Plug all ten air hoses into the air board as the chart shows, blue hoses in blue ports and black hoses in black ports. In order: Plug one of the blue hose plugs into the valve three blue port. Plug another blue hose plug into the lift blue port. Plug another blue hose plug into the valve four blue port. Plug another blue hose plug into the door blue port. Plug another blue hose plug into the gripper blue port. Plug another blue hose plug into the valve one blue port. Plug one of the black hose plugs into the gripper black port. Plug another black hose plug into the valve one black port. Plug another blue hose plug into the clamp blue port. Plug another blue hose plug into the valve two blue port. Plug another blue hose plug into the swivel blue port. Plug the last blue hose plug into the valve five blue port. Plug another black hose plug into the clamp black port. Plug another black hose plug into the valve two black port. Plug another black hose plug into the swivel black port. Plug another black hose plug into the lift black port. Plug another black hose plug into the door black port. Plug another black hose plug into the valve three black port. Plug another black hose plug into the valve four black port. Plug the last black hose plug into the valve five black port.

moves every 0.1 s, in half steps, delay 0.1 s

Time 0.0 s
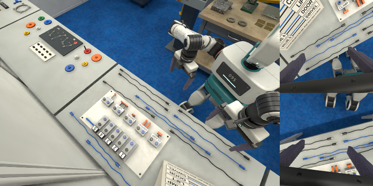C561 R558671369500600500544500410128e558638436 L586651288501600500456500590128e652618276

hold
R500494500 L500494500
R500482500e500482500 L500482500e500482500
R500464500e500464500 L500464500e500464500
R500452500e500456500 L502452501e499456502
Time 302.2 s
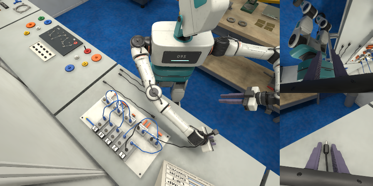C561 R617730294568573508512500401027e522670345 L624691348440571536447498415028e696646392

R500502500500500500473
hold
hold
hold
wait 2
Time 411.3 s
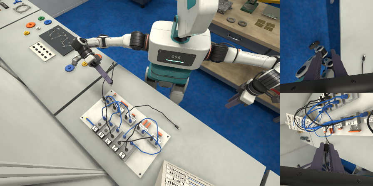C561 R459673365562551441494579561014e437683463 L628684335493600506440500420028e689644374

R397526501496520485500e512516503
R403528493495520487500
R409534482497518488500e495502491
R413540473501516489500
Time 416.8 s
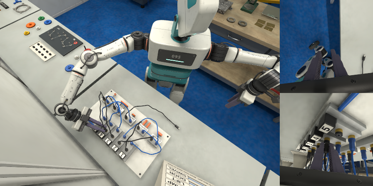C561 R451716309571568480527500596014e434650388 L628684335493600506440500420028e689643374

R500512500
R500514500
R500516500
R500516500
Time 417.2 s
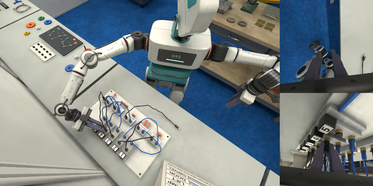C561 R451716309571567480527500596014e434650388 L628684335493600506440500420028e689643374

R500518500
R500520500
R500522500
R500522500
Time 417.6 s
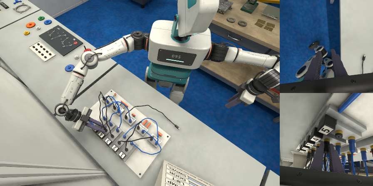C561 R451717309571567480527500596014e434651388 L628684335493600506440500420028e689643374

R500520500
R500522500
hold
hold
R501514498
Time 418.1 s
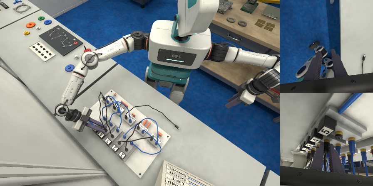C561 R451717309571567480527500596014e434652387 L628684336493600506440500420028e689643374

R503506499
R502498501
R502494501
R502492501
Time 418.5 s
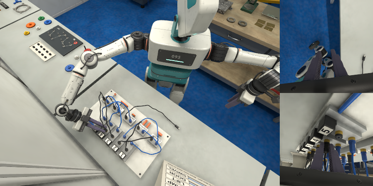C561 R451717309570569480527499596014e433650388 L628684335493600506440500420028e689643374

hold
hold
R502498501500500500500
hold
hold
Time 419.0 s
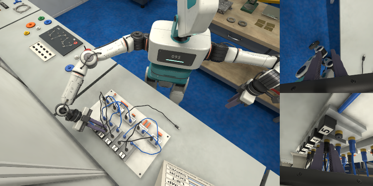C561 R451717309570569480528500596014e433650388 L628684335493600506440500420028e689643374

hold
R500500500500500500500
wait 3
R500500500500500500514
R500500500500500500508
hold
hold
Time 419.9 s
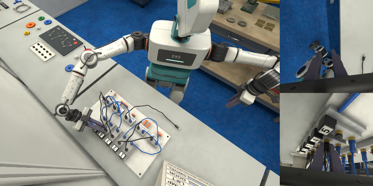C561 R451717309569569480528499596014e433650388 L628684335493600506440500420028e689643374

hold
hold
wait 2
R496492503
R489484504499500497500
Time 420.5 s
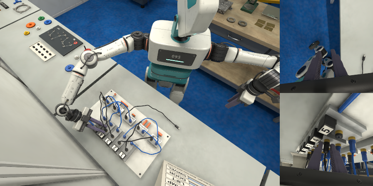C561 R451717309570569480528499596022e433650388 L628684335493600506440500420028e689643374

R480474504499498497500
R474468507500498500500
R466458510497496505500
R460448514494492513500
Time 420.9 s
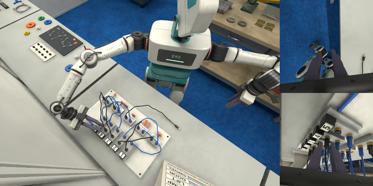C561 R446711310570569481526500596022e434649388 L628684335493600506440500420028e689643374

R461438512489488517500
R463430513487486523500
R466424515485482526500
R470422516484480528500
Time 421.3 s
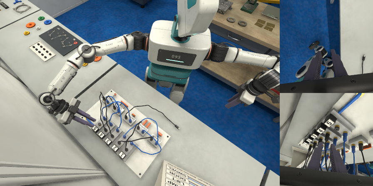C561 R437696313561577480516512598022e432641391 L628684335493600506440500420028e689643374

R482422518485480526500
R492424521486480524500
R505424518484476523500e500454533
R515422514485474522500
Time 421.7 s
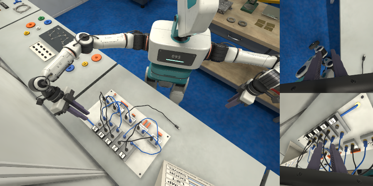C561 R434679317548585479497525597022e431631399 L628684335493600506440500420028e689643374

R529426509488474521500
R541434507488474521504
R554444504489474519500
R563452504489474517500
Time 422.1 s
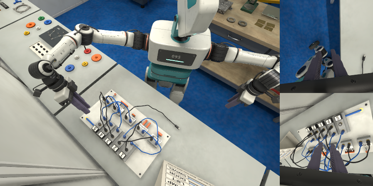C561 R441663319537590478473533590022e432622405 L628684335493600506440500420028e689643374

R569462500489472517500
R574468498489470517500
R576478499489470517500
R577486502489470514500e513478502
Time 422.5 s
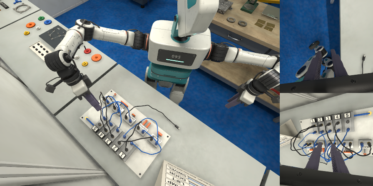C561 R457655319529593478449535579026e434617406 L628684335493600506440500420028e689643374

R577494502489470513500
R580498499489470513500
R585504499489468514500
R588512503489468514500
